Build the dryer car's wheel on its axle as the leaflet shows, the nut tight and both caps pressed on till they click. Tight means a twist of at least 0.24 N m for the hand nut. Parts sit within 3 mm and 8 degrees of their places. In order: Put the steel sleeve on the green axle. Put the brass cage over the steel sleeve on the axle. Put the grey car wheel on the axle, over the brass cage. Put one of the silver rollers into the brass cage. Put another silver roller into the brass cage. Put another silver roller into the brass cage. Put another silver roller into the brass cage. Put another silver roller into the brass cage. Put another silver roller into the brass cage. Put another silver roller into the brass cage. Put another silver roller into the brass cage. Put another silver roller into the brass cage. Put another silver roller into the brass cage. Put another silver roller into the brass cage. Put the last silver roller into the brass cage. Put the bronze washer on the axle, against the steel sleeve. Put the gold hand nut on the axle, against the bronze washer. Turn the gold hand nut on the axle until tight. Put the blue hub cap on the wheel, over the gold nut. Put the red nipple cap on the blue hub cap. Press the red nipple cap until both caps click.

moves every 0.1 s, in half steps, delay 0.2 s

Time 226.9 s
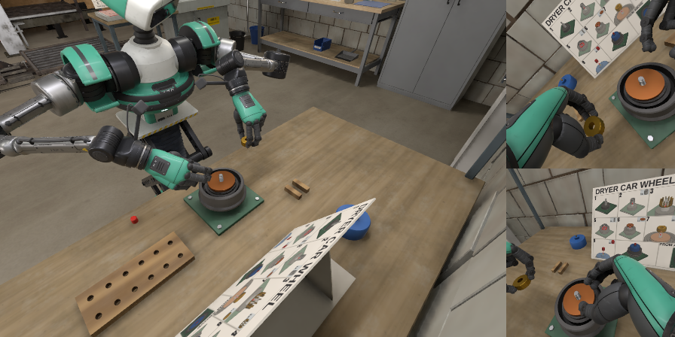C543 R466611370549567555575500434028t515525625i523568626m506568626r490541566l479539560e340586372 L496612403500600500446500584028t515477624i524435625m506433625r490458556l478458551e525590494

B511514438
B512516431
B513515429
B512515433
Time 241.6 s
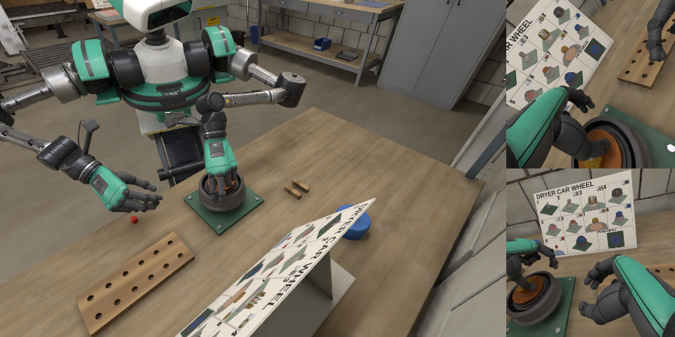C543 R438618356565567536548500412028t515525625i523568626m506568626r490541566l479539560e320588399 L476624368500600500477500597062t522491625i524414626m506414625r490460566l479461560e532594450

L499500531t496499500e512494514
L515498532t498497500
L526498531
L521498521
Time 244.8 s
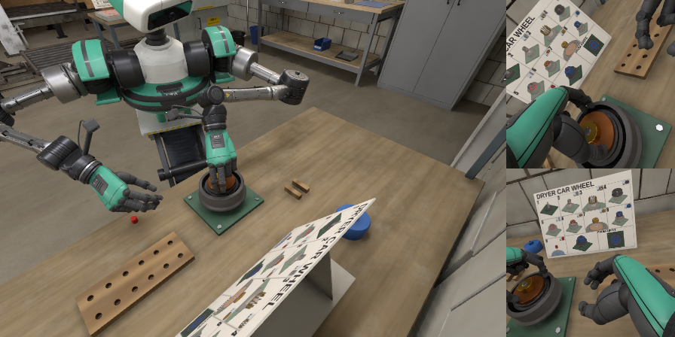C543 R439618356565567536548500412028t515525625i523568626m506568626r490541566l479539560e320588399 L478624377500600499477501597065t515493624i524414626m506414625r490460566l479461560e537593456

hold
hold
Lt500497500i499502500m500503500
Lt500495500i499505500m500505500
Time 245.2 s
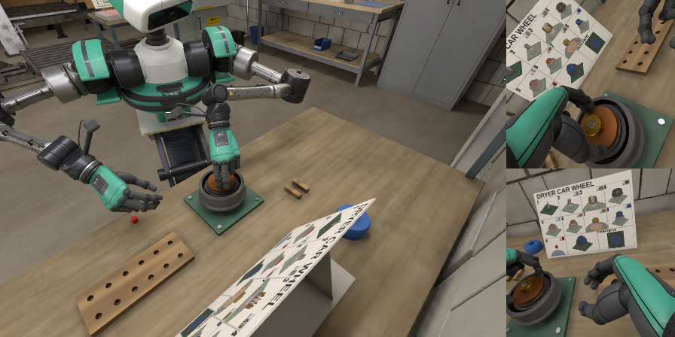C543 R438618356565567536548500412028t515525625i523568626m506568626r490541566l479539560e320588399 L478624377500600500477500597065t515493624i524414626m506414625r490460566l479461560e537593456

Lt500495500
Lt500495500i500504500m500505500
Lt500496500i500505500m500505500
Lt500496500i500505500m500505500
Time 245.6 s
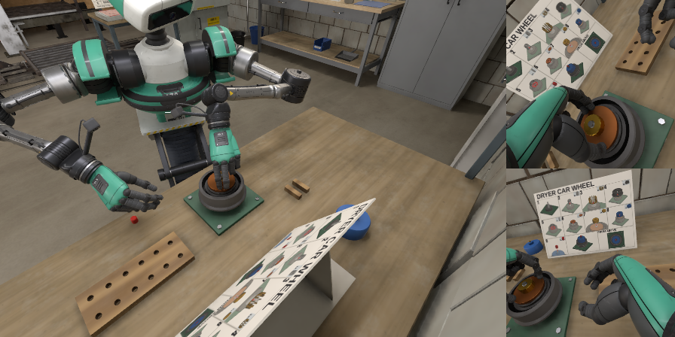C543 R438618356565567536548500412028t515525625i523568626m506568626r490541566l479539560e320588399 L478624377500600500477500597055t515488624i523419626m506419625r490460566l479461560e537593456

Lt500496500i500505500m500505500
Lt500496500i500505500m500505500
Lt500496500i500505500m500505500
Lt500496500i500505500m500505500
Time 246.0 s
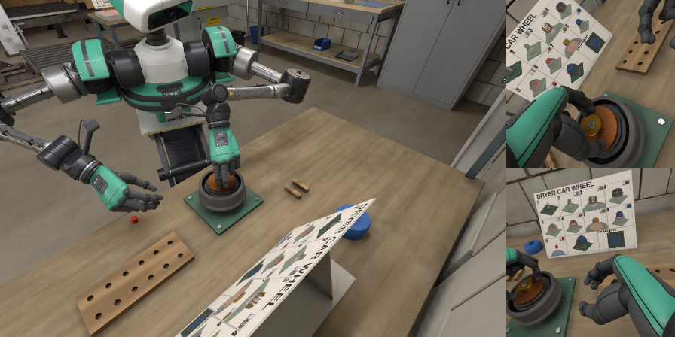C543 R438618356565567536548500412028t515525625i523568626m506568626r490541566l479539560e320588399 L478624377500600500477500597045t515484624i523424626m506424625r490460566l479461560e537593456

Lt500496500i500506500m500505500
Lt500496500i500506500m500505500
Lt499496500i500506500m500500501
Lt499496500i500501500m500499500
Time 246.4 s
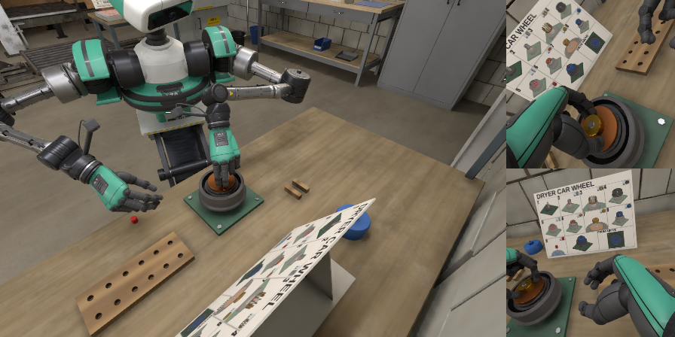C543 R438618356565567536548500412028t515525625i523568626m506568626r490541566l479539560e320588399 L478624377500600500477500597034t516479624i523430626m506430625r490460566l479461560e537593456

Lt500499500
Lt501492498i499507498m500506498r500500499l500500499
Lt502483496i499512497m500510497r500500497l500500497
Lt502477493i498516495m499514495
Lt502481495i498513497m499510497r500500497l501500497
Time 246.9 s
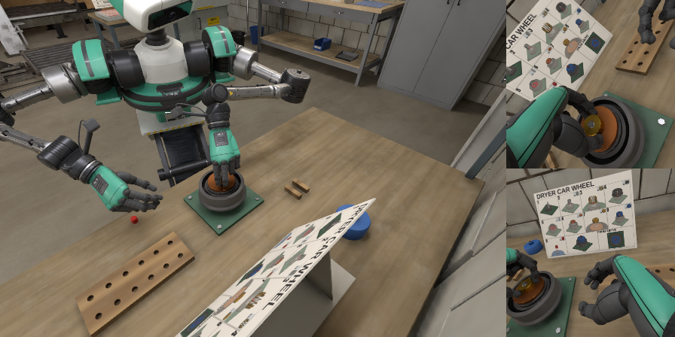C543 R439618356565567536548500412028t515525625i523568626m506568626r490541566l479539560e320588399 L478624377500600500477500597028t515476624i524433626m506432625r490460564l479461558e537593456

Lt501485496i499510497m500508497r500500497l501499498
L499498502500506500500l501499498
L499498502500538500500r500500497l500500498
L499498504500574500500t501482495i498511497l500500498
L499498504500596500500t502480495i498512497m500510497r500500497l500500498
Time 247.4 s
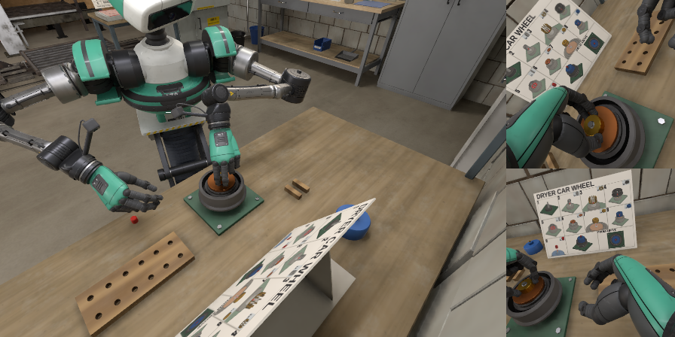C543 R438618355565567536548500412028t515525625i523568626m506568626r490541566l479539560e320588399 L478625377500600500486500599028t515476624i524433625m506432625r490460561l479460555e538593458

L499498504500602500500t502478493i498514496m499511496l500499498
L499500504499602502500r500499498l500499498
L499500502499600502500e497502495
L501500503499600502500i497514496r499499499l500499499
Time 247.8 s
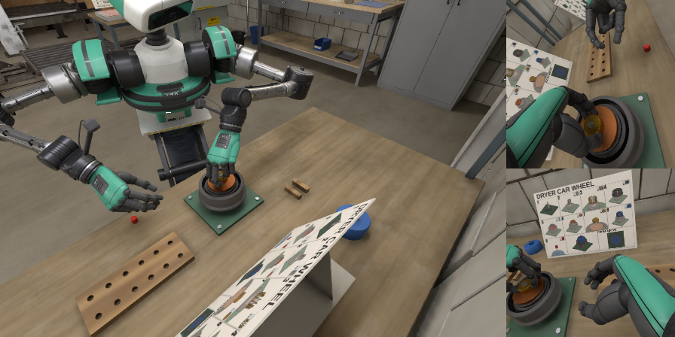C543 R439618356565567536548500412028t515525625i523568626m506568626r490541566l479539560e320588399 L478625378501600500551499586027t515475624i525433626m506432625r491460558l479459552e540594464

L501498503499594502500
L499498502499562502500
L499498502500526500500t503478494r500499499
Lt503481495i499512496m501509497
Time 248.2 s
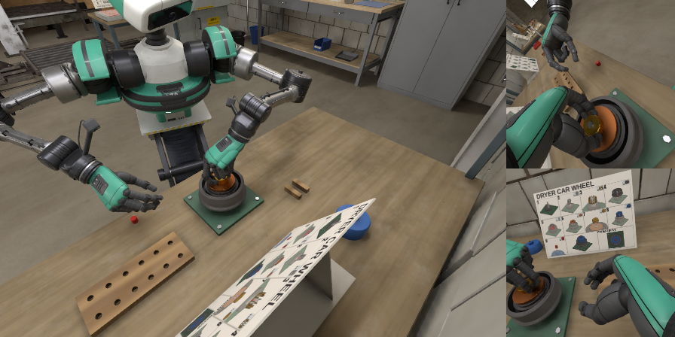C543 R438619355565567536548500412028t515525625i523568626m506568626r490541566l479539560e320588399 L478625378499600500591501542027t515475624i524434626m505432625r490459557l478458551e537595458

Lt502485496i499510497m501507498r500498499
L499498502500500500500t502482496i498511497m501508498
Lt503480495i498512497m500510497
Lt503477493i498513496m500511496
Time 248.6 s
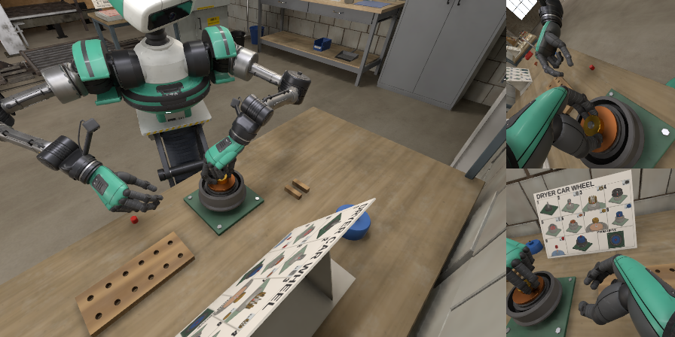C543 R438618355565567536548500412028t515525625i523568626m506568626r490541566l479539560e320588399 L478624378500600500592500540028t515476624i524434625m506432625r490457556l478458551e537595458

L501500504500514500500
L501500503501538498500
L501500503501558498500
L501500503500566500500
L501500503500566500500t503485496i498510497m500508497
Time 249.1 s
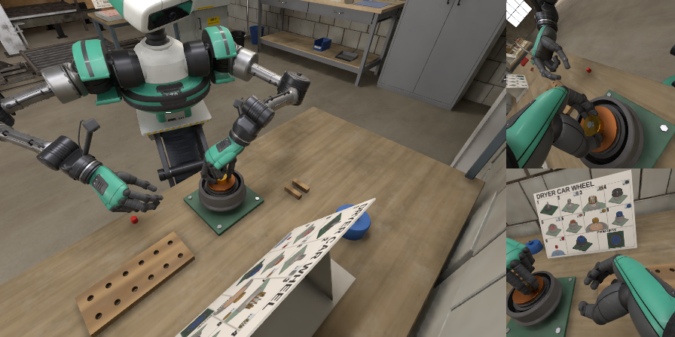C543 R438618356565567536548500412028t515525625i523568626m506568626r490541566l479539560e320588399 L478625378500600500598500518027t515475624i524434625m506432625r490457556l478458551e534596453

L501500503500566500500t503483496i498511497m500509497e465488451
L499500502501552498500t503480494i498512496m500510496
L501500503501528498500t503477493i498513496m500511496
L501500503m500510496
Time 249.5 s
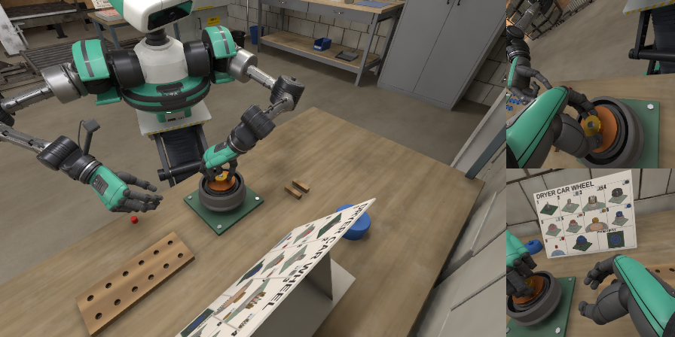C543 R438619356565567536548500412028t515525625i523568626m506568626r490541566l479539560e320588399 L478625378499600500598501478028t515476624i524434625m506432625r490457556l478458551e528594444

hold
hold
Lt501488497i499507498m500505498
Lt500501500i500501500m500501500
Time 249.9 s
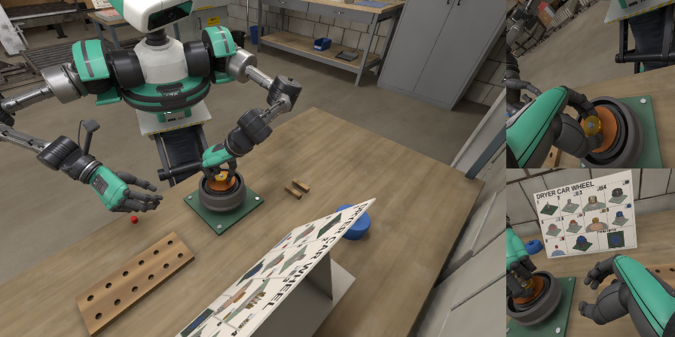C543 R438618356565567536548500412028t515525625i523568626m506568626r490541566l479539560e320588399 L478625378500600500596500471031t515478624i524433626m506432625r490457556l478458551e527594443

Li500499500m500499500
Lt500501500i500498500m500498500
Lt500501500i500498500m500498500
Lt501502500i500497500m500498500
Lt500507500i500491500m500492500r500502504l500502502
Lt500505500i500489500m501491500r500501503l501502503
Li500490500m501495500r500502507l501502506
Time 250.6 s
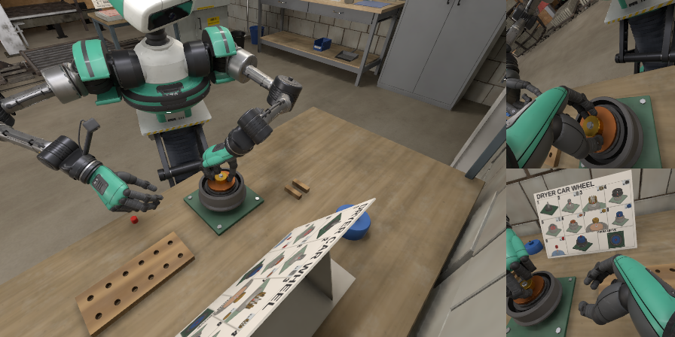C543 R439618356565567536548500412028t515525625i523568626m506568626r490541566l479539560e320588399 L478625378500600500596500472037t515480624i523429625m506428625r490457557l478459551e527594444

hold
L500498500500490500500i500499500m500501500r500500504l500501503
L500498500500474500500i500502500r500500502l500500502
L500500500500450500500i500503500r500500502l500500502
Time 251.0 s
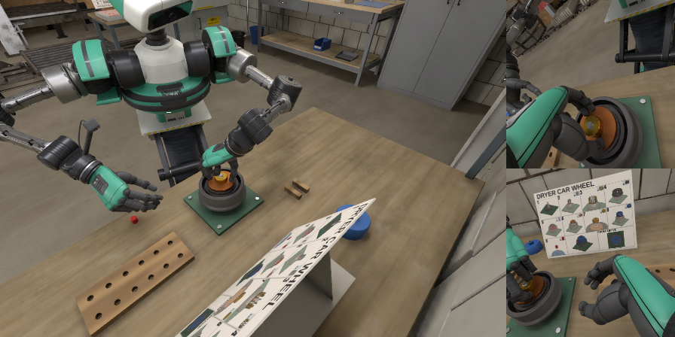C543 R438618356565567536548500412028t515525625i523568626m506568626r490541566l479539560e320588399 L478625378500600500596500472048t515484624i523420625m507422625r490459563l479461557e527594444

L500500500500426500500
L499500502498408499500e548500567
L499500502497398501500r500501501
L500500500497392501500
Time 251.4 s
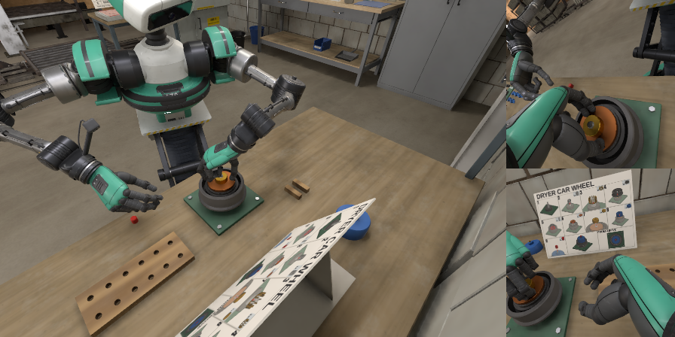C543 R438618356565567536548500412028t515525625i523568626m506568626r490541566l479539560e320588399 L478625378501600500599499511046t515484624i524422625m506423625r490459565l479461559e534595453

L498500499499390502500
L498498499500390500500
L497498501500390500500
L496498499498392499500
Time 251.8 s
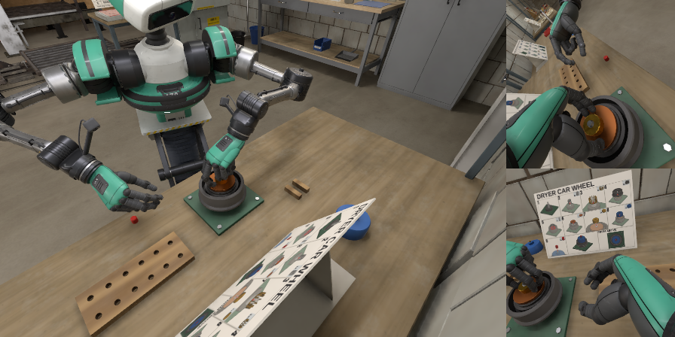C543 R439618356565567536548500412028t515525625i523568626m506568626r490541566l479539560e320588399 L478625378500600500565500576046t515484624i524423625m506423625r490460566l479461559e541593464

L496500499498400499500e487492469
L499498497498418499500
L501498498500440500500
L498500499501464498500
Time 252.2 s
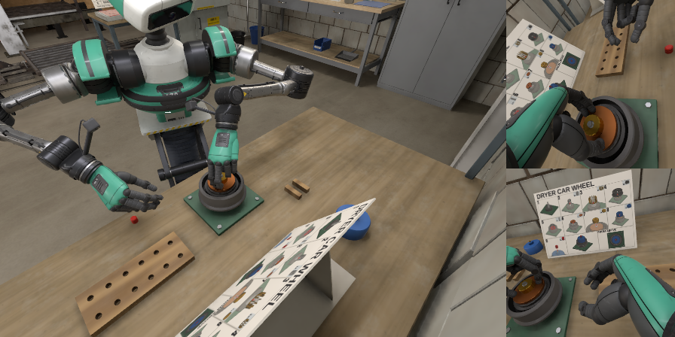C543 R438618356565567536548500412028t515525625i523568626m506568626r490541566l479539560e320587399 L478624378500600499493501600046t515484624i524423625m506423625r490460566l479461559e539592460

L500500500501484498500
hold
hold
hold
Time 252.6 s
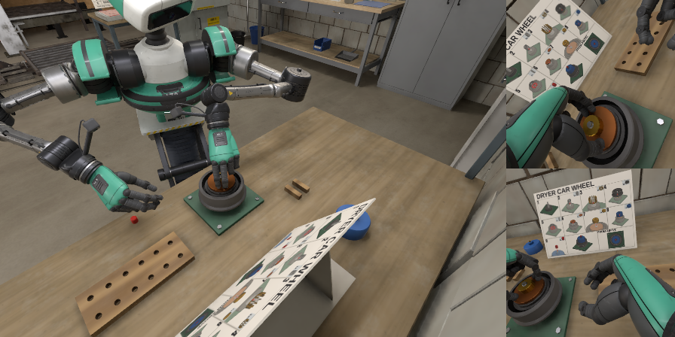C543 R439618356565567536548500412028t515525625i523568626m506568626r490541566l479539560e320588399 L478624377500600499477501597046t515484624i524423625m506423625r490460566l479461559e537592456

Lt500498500i500503500m500503500
Lt500496500i500505500m500505500
Lt500496500i500505500
Lt500496500i500505500m500505500
Lt500496500i500505500m500505500
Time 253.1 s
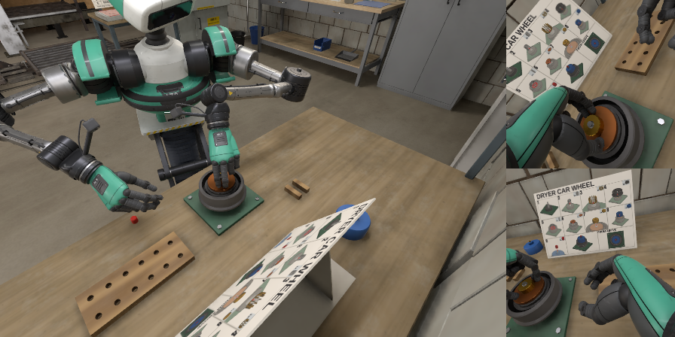C543 R438618356565567536548500412028t515525625i523568626m506568626r490541566l479539560e320588399 L478624377501600500477501597038t515480624i523427625m506427625r490460566l479461559e537592456

Li500505500m500505500
Lt500497500i500505500m500499500
Lt500496500i500501500m500499500
Lt500501500i500501500m500501500
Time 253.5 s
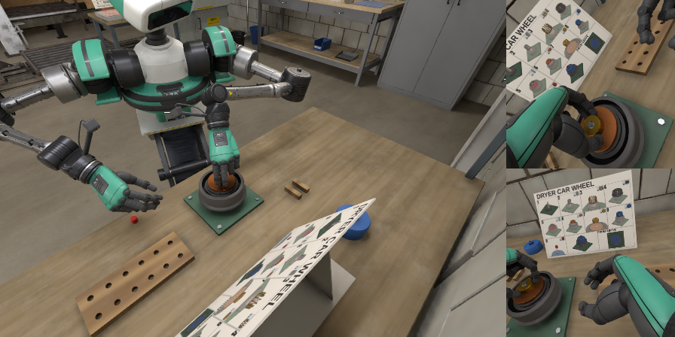C543 R438618356565567536548500412028t515525625i523568626m506568626r490541566l479539560e320588399 L478624377501600500477501597032t515477624i524431626m506429626r490460566l479461559e537592456

Lt501492498i499505498m500506498r500500499l500500499
L500500500500502500500t501483496i499511497m500511497r500500497l500500497
L499500502500524500500t502477493i498513496m499513495l501500497
L499500502500546500500r500500497
L501500503500560500500t501481495i499510498m500511497r500500497l501499498
L501500503500562500500t501479494i499512497m500511496l501499498
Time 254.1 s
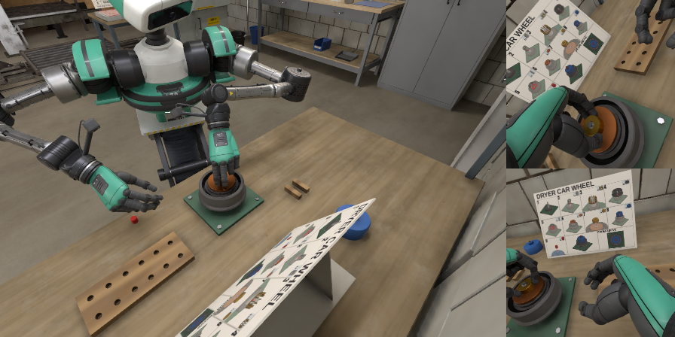C543 R438618355565567536548500412028t515525625i523568626m506568626r490541566l479539560e320588399 L478625377501600500487500599028t515475624i523433625m506431625r490460563l479461557e538592459

L499500502500562500500t501481495i499511497m500510497r500500497l500500498
L499500502501562503500t501479494i498512497m500512496r500500497l500500498
L499500502501562503500t501478494l500500498e505496510
L501498503500558500500t501480494i499511497m500511496r500499498l500499498
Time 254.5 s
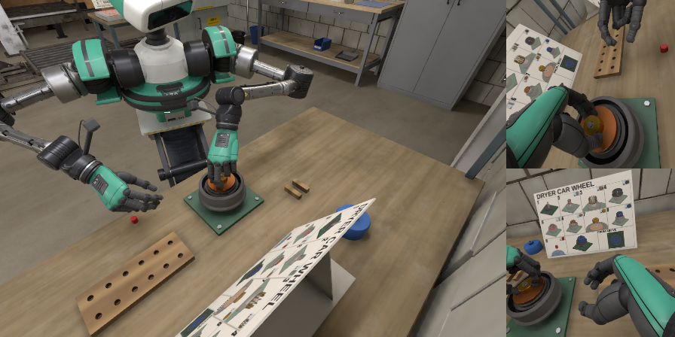C543 R438618356565567536548500412028t515525625i523568626m506568626r490541566l479539560e320588399 L478625378501600500530500595028t515475624i524433625m506431625r490460560l479460554e541593464

L499498502498538499500t501478493i499512496m500512496r500499498
Ll500499499
L499498502500504500500t501481495i498510498m500510497r500499499l500499499
Lt501484496i499507498m500508497
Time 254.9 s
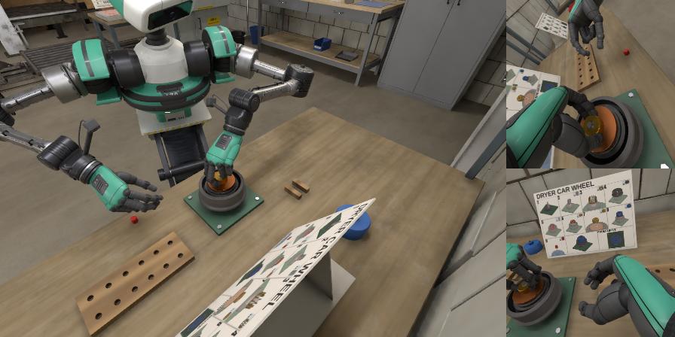C543 R439618356565567536548500412028t515525625i523568626m506568626r490541566l479539560e320588399 L478625378500600499559500581027t515475624i524434625m506432625r490459557l479459552e541592464

Lt501483496i499508498m500509497r499499499
Lt502481495i499510497m500510497r499499499
L499500502500514500500t501484496i499508498m500509497
L499500502500538500500r500498499
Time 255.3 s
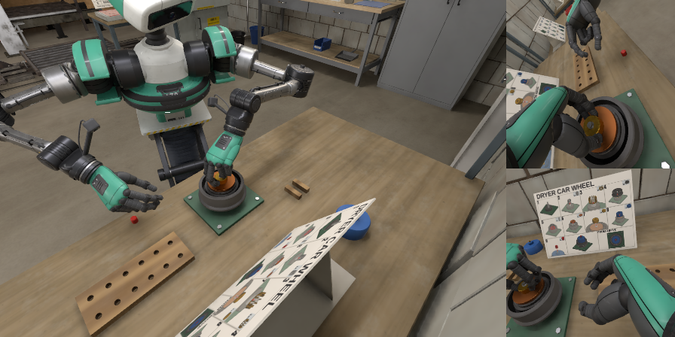C543 R439618356565567536548500412028t515525625i523568626m506568626r490541566l479539560e320588399 L478624378500600500560500580028t515475624i524434625m506431625r490458556l478458551e541592464

L501500503500558500500
L501500503500566500500
L501500503502566501500
L501500503500566500500
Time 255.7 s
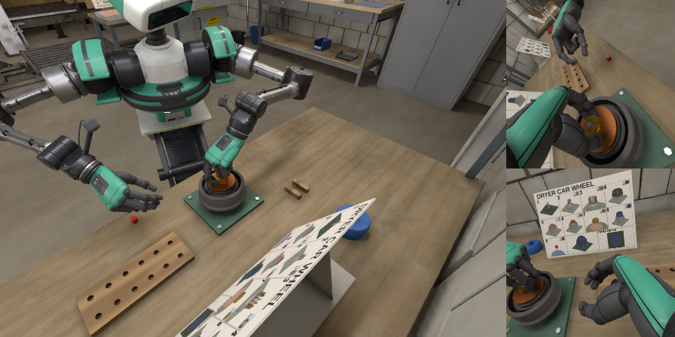C543 R438618356565567536548500412028t515525625i523568626m506568626r490541566l479539560e320588399 L478624378500600499583500556028t515475624i524434625m506431625r490457556l478458551e539594461

L499500502500554500500
hold
L500500500500508500500t502483496
Lt502480494i498509497m500510496
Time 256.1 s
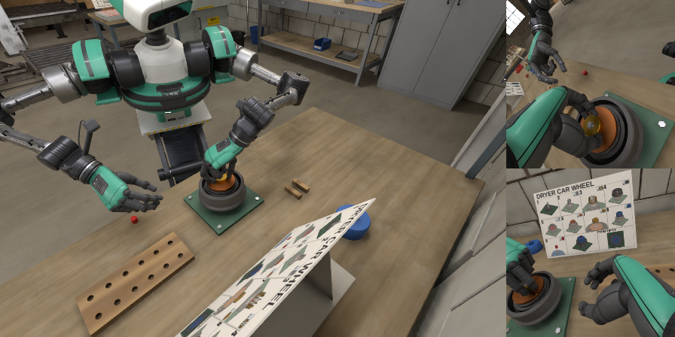C543 R439618356565567536548500412028t515525625i523568626m506568626r490541566l479539560e320588399 L478625378500600500597500523028t515476624i524434625m506431625r490457556l478458551e535595455

Lt502482495m500509497
L499500502501504498500t501484496i498508498m500508497
L501498503501526498500
L502498501500550500500e479492466
L502498501500564500500
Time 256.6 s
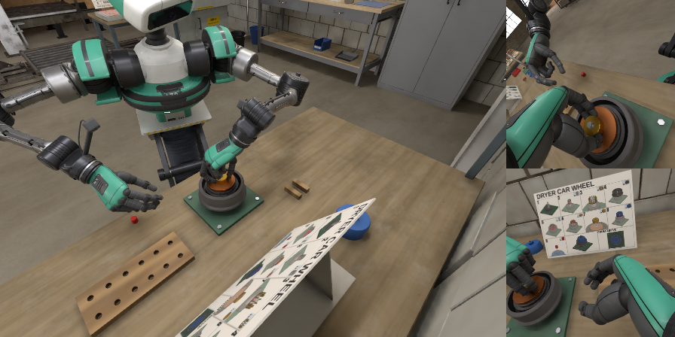C543 R438618356565567536548500412028t515525625i523568626m506568626r490541566l479539560e320588399 L478625378500600500598500521028t515476624i523434625m506431625r490457556l478458551e534595453

L500498500500566500500
L500498500500566500500t500483495m500509497
L500500500500562500500t500481495i499510497
L500498500501540498500t499479494i499511497m500510497
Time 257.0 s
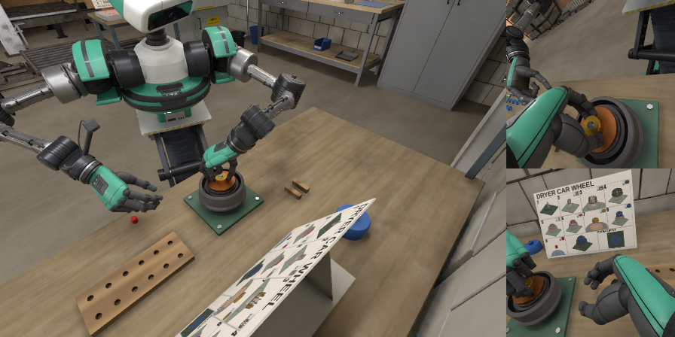C543 R439618356565567536548500412028t515525625i523568626m506568626r490541566l479539560e320588399 L478625378499600500596500472028t517475624i523433625m506432625r490457556l478458551e527594444

L499498502501518498500t499478493i499512496m499511496
Lt499477493
L499498502500500500500
Li499511497
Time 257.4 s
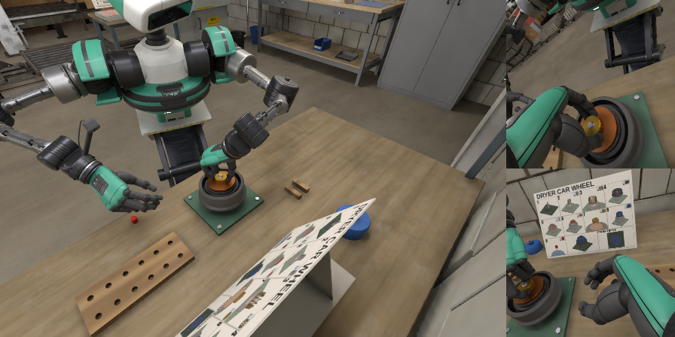C543 R438618356565567536548500412028t515525625i523568626m506568626r490541566l479539560e320588399 L478625378500600500589500455027t517475624i523434625m506432625r490457556l478458551e524593440

L500498500t499488497i499506498m500505498
Lt500499500i499500500m501500500
Lt500501500i500499500m500499500
L500500500t500502500i500499500m500499500
Lt500502500i500498500m500498500
Lt500502500i500498500m500497500
Lt499506500i500492500m500493500r500502504l500501503
hold
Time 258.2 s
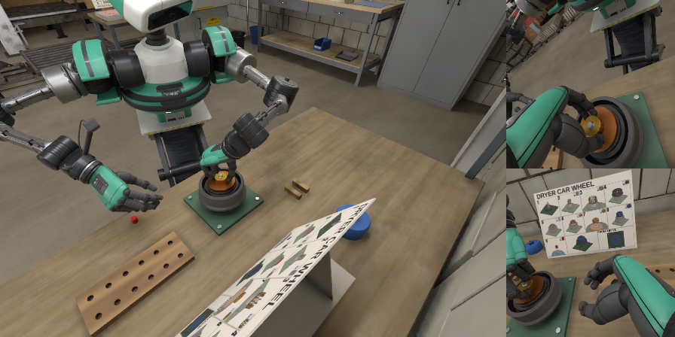C543 R438618356565567536548500412028t515525625i523568626m506568626r490541566l479539560e320588399 L478625378500600500589500455034t517479624i523431625m506429625r490457556l478458551e524593440

Lt498504500r500502507l501502506
Lr500500504
Lr500500504l500500503
Lm501500500r500500502l500500502
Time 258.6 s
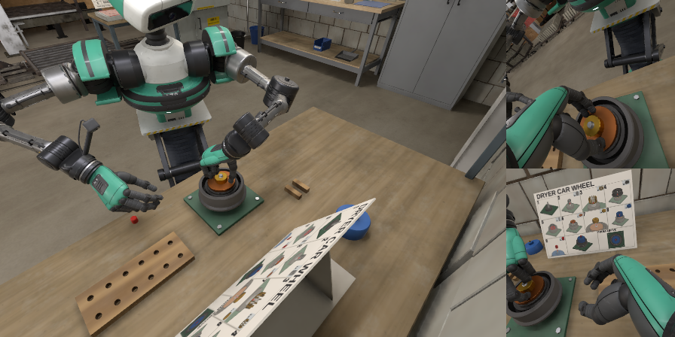C543 R438618356565567536548500412028t515525625i523568626m506568626r490541566l479539560e320588399 L478625378500600500589500455045t516484624i523424625m506423625r490459561l479460556e524593440

L500498500500492500500r500500502l500500502
L500498500500476500500r500500502
L502500501500454500500e532504533
L501502503500434500500r500501501
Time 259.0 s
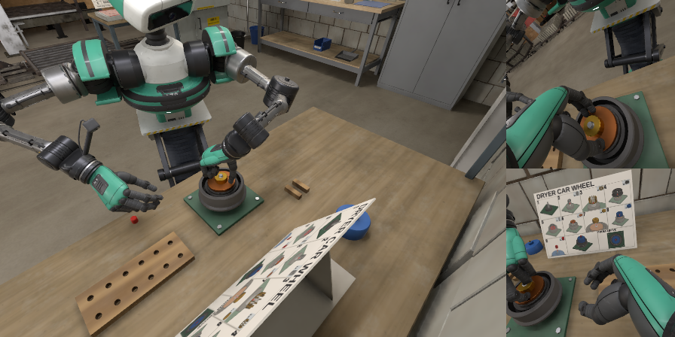C543 R438618356565567536548500412028t515525625i523568626m506568626r490541566l479539560e320588399 L478624378500600500591500459046t515484624i523423625m507423625r490459564l478461559e525593441

L499500502500418500500
L500500500498406499500
L500500500497398501500m499499500e549496572
L500500500497396501500i501499500
